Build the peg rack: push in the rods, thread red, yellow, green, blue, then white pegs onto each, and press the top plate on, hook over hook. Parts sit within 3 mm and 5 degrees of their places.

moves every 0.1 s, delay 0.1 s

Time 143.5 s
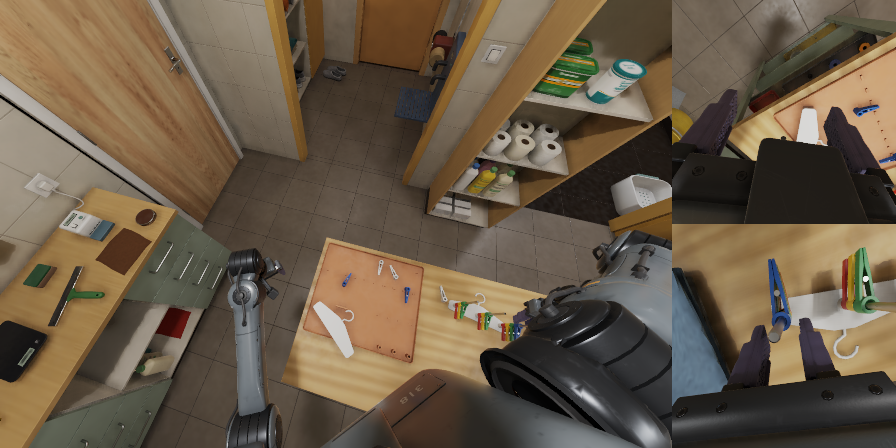C566 R676731251488595472409500542033e641599274 L444698284500600500586500551094e461651196

R468499538501498500500
R456507532501497500500
R449511529501496500500
R448512530502496499500
R448512529502496499500e491503512
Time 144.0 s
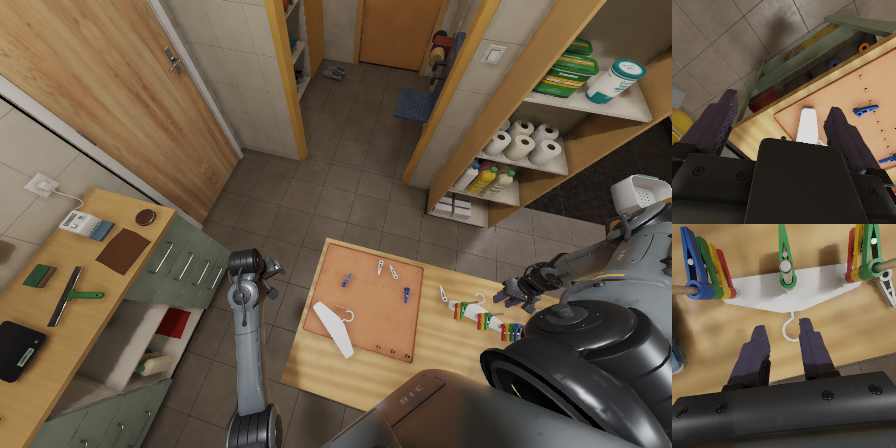C566 R657731269489596474407499537033e640591282 L444698284500600500586500551094e460651196

R447512526502496500500e489507513
R445512523502495500500
R444512518502495499500
R443512513502496499500
R442512509501497499500
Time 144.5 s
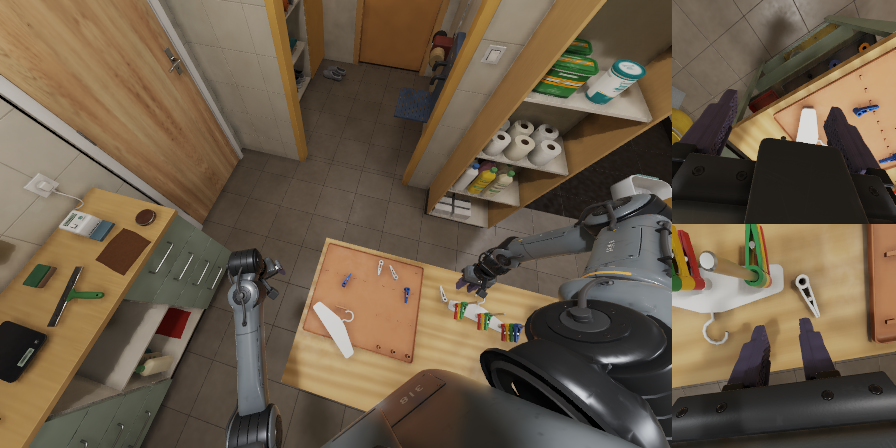C566 R631737282492597477404499529033e634594288 L444699284500600500586500551094e460651196

R441512507501496500500
R441512506502496500500
R443511505502496499500
R446510504502496499500e473520513
R457508503501497499500e477516510
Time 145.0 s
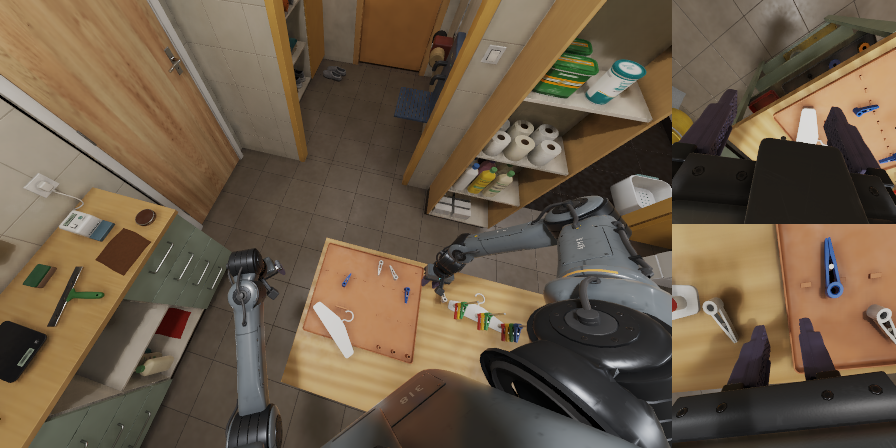C566 R599743287495598479402499522033e624605294 L444699284500600500586500551094e460651196

R471506503501498500500e484512505
R487503501
hold
hold
hold
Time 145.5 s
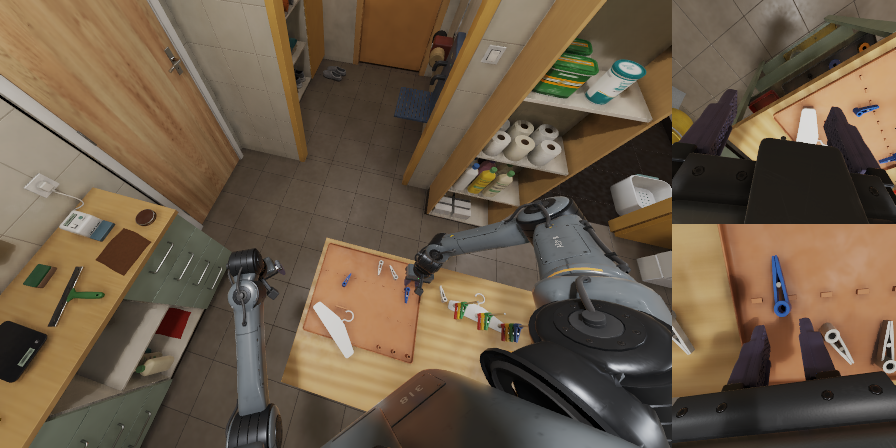C566 R582747288496598481402500518033e616610297 L444699284500600500586500551094e461651196

R500509499494501501500
R500518498488502502500
R498521497491502502500
R499520495
R500517494
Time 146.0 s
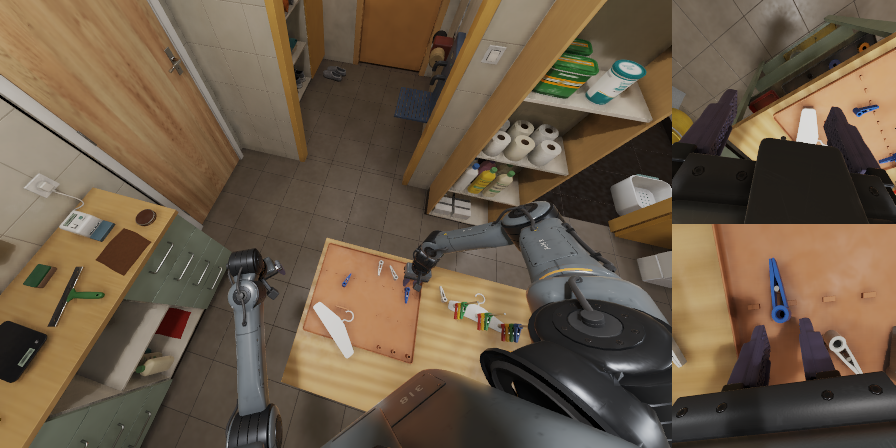C566 R581753288494595470402500520033e610616296 L444699284500600500586500551094e461651196

R500512496
R500507498500500500500
hold
R500500500
hold
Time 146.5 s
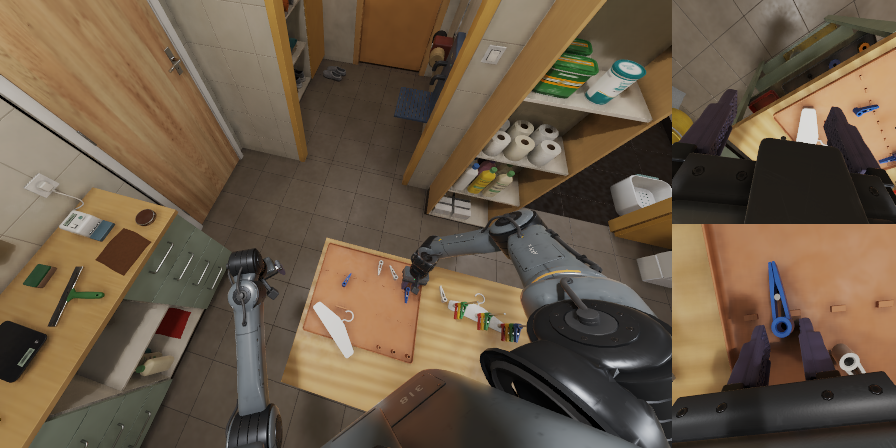C566 R581759286493595470402500520033e607621295 L444699284500600500586500551094e461651196

R500500500500500500476
hold
hold
hold
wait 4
R502487500
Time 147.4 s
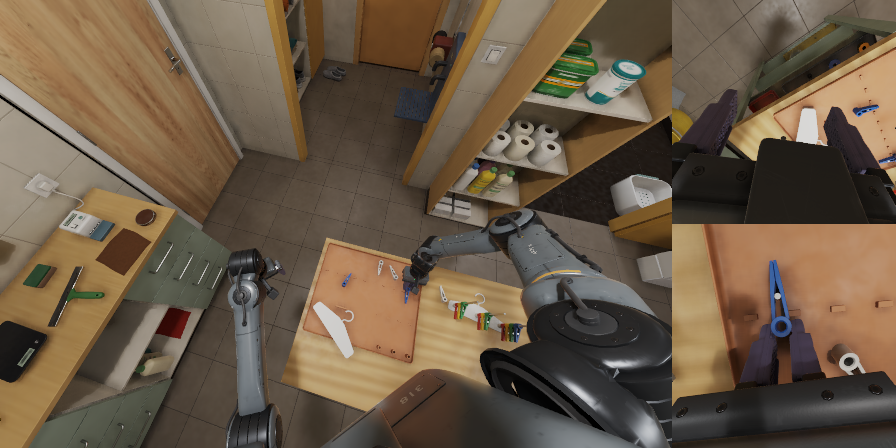C566 R581759285493595470402500520018e607621295 L444699284500600500586500551094e461651196

R506473498500501500500
R521464495500502500500e531467504
R533459490500503500500
R540457486500504500500
R542457486500504500500
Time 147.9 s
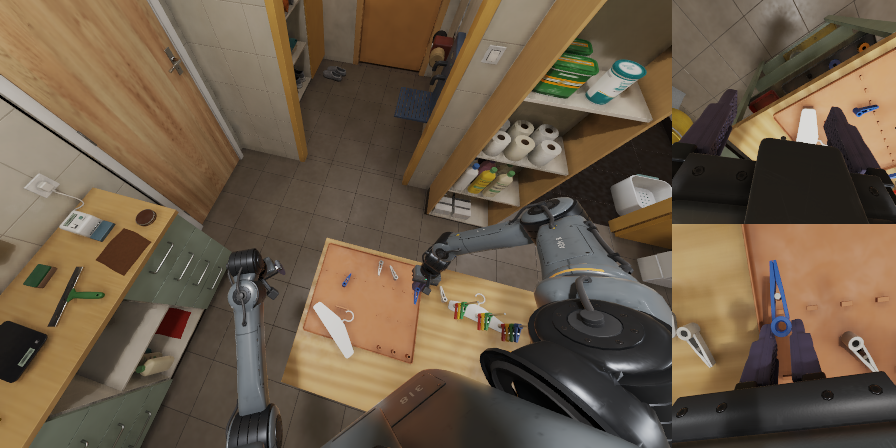C566 R589744283493595470403500523018e620607295 L444699284500600500586500551094e461651196

R542457486499504500500
R542456486499504500500
R543457485500505501500
R545461485500505501500
R550469483499505500500
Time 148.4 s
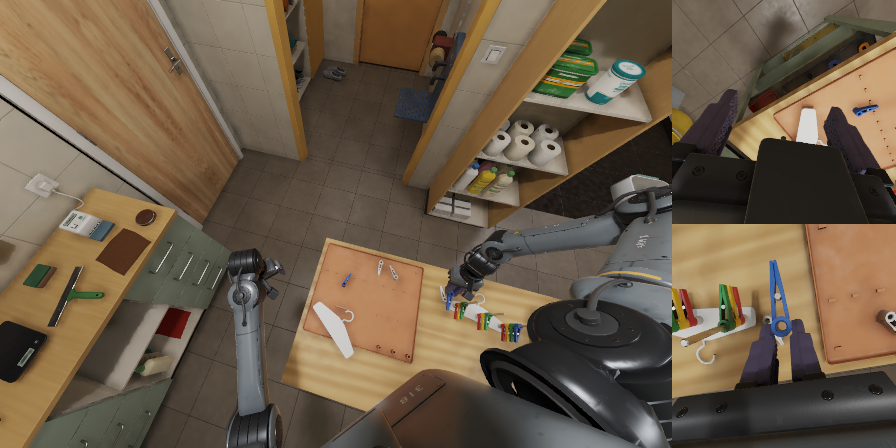C566 R612720275491595471405500531018e640581286 L444699284500600500586500551094e461651196

R553478482499505500500
R555491482500505500500
R554501482500505500500
R542505486500504500500
R529505491500503500500
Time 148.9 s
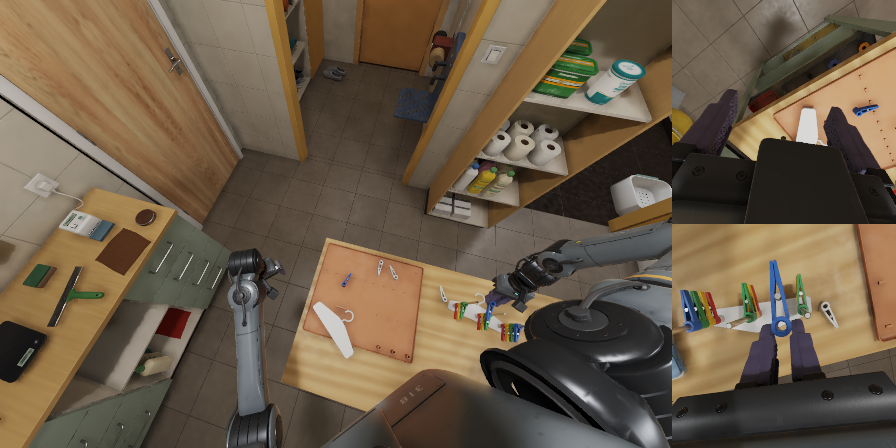C566 R641711265488595471408500540018e645568279 L444699284500600500586500551094e461651196

R515503495
hold
hold
hold
R507503492495498503500
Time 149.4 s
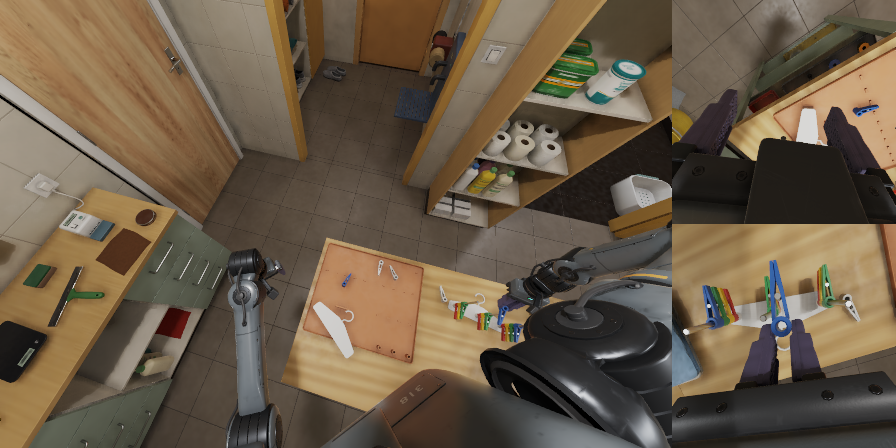C566 R649712263487595472409500542018e645570279 L444699284500600500586500551094e461651196

R514505484490496505500
R510505488493498504500
R503506497
R500510500499500500500
R500514500
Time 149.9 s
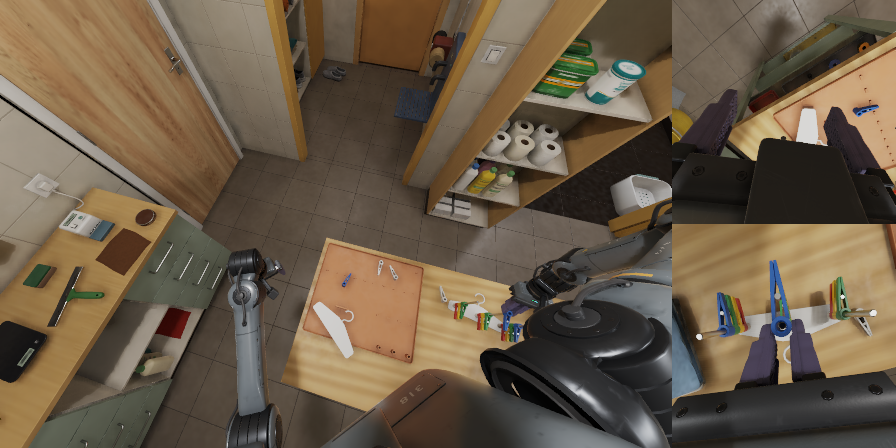C566 R653715259483591463408499540018e644576281 L444699284500600500586500551094e461651196

R499510499
hold
hold
R500517500
R500535500
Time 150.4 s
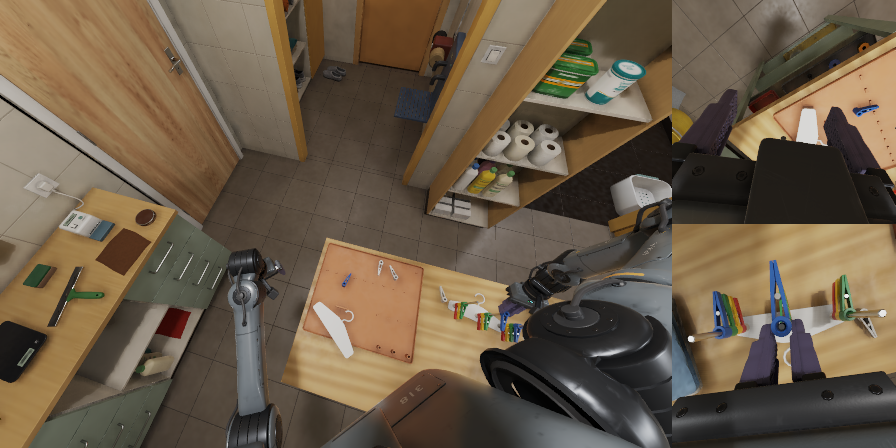C566 R653719259483591462408499540018e642580282 L444699284500600500586500551094e461651196

R499541500e485543504
R500536501
R500521501
R500507499
hold
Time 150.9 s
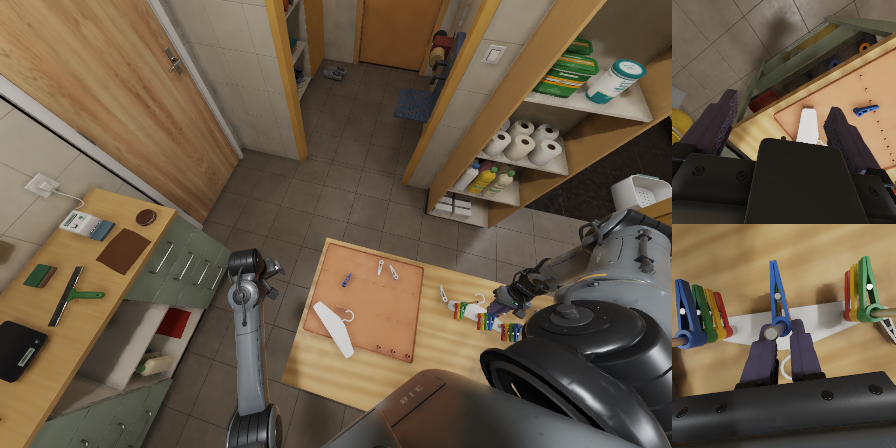C566 R653736258483591462408499540018e636599283 L444699284500600500586500551094e461651196

hold
R500500500500500500515
hold
hold
hold
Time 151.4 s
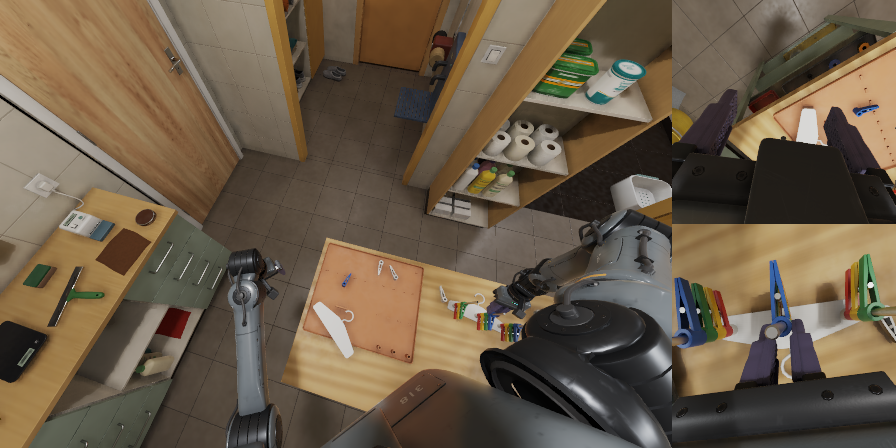C566 R653736259483591462408499540018e636599283 L444699284500600500586500551094e461651196

hold
hold
hold
hold
R503488507
R504478516501498500500
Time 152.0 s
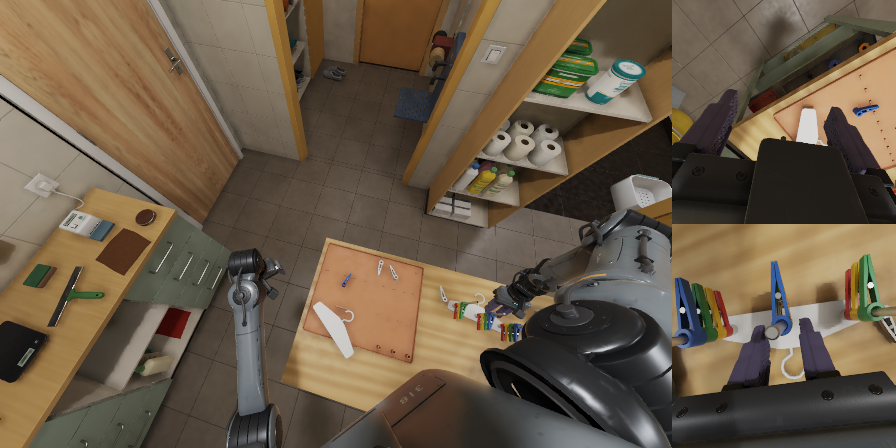C566 R653736258483591462408499540033e636599283 L444699284500600500586500551094e461651196

R496479530503492502500
R481488538505485505500
R463498537508477507500
R450505531510471507500
R441509524511468507500
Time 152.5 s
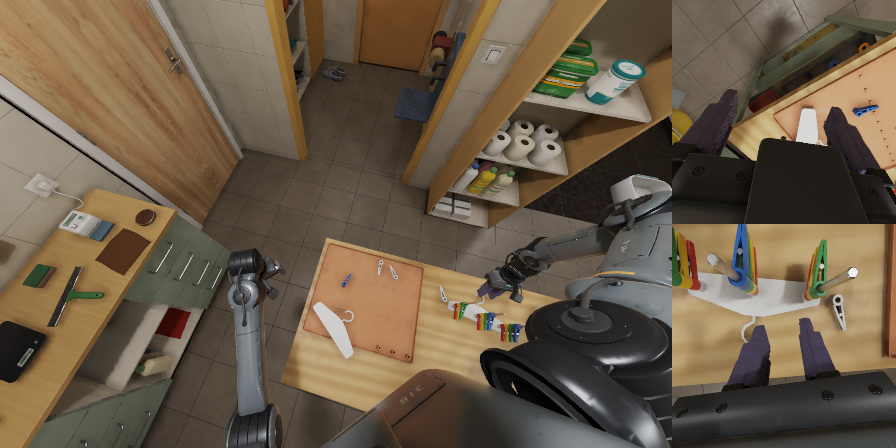C566 R643728276486593467401489512033e638588286 L444699284500600500586500551094e460651196

R439509519511467507500
R439509512510466506500
R438509507510466505500e486511513
R437509503510466504500e482514515
R438509502509466504500
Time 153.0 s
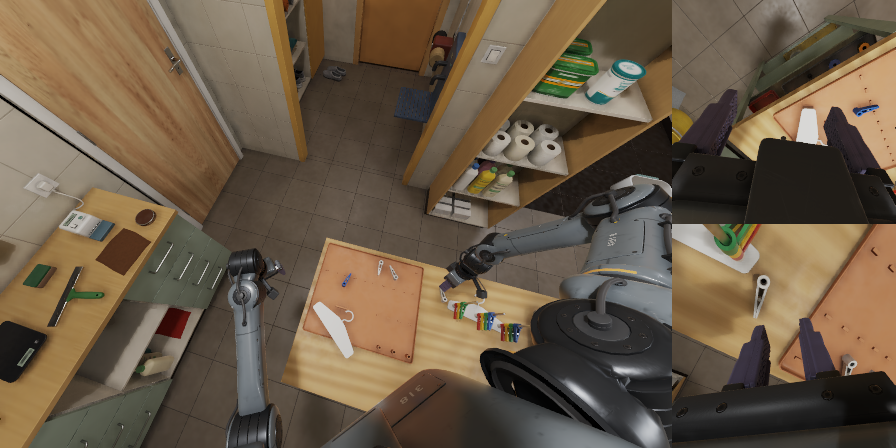C566 R609733283492598480417482448033e633591291 L444699284500600500586500551094e461651196

R438509501508465503500
R437509502508465502500
R438508501508465500500
R438508501508465500500e456524520
R437509501507465499500
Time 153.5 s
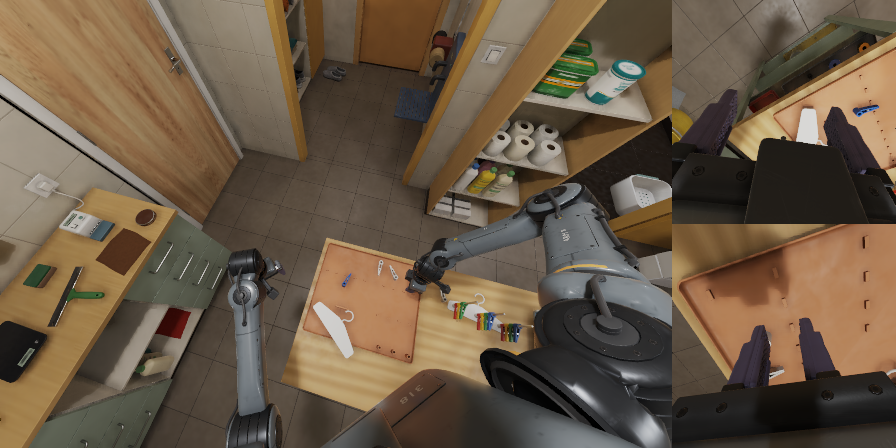C566 R574738284498600492469492405033e618603300 L444699284500600500586500551094e460651196

R437508502507465498500
R438508501506465497500
R438508501505465496500e432520509
R437508502505465495500e426517504
R438508502505465494500e426514496
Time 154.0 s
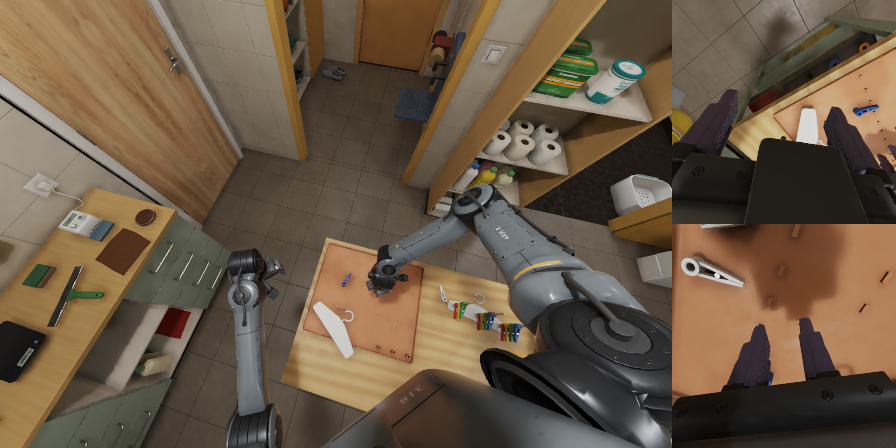C566 R539743285504600504536503407033e586616308 L444698284500600500586500551094e460651196

R439508501504466494500e426512489
R442507500504468493500e430509483
R454505501503475494500e445506482
R468504500502483496500
R485502501501491498500
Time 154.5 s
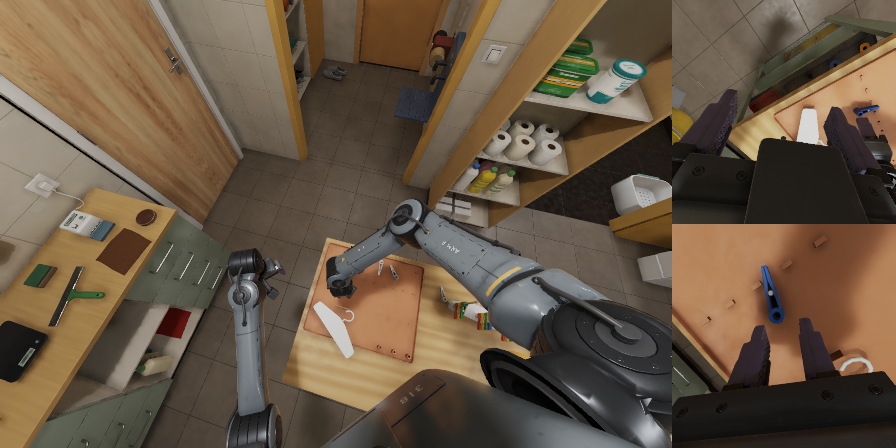C566 R510746286510598515581501442033e548621302 L444698284500600500586500551094e461651196

hold
hold
hold
R503510501
R506520502
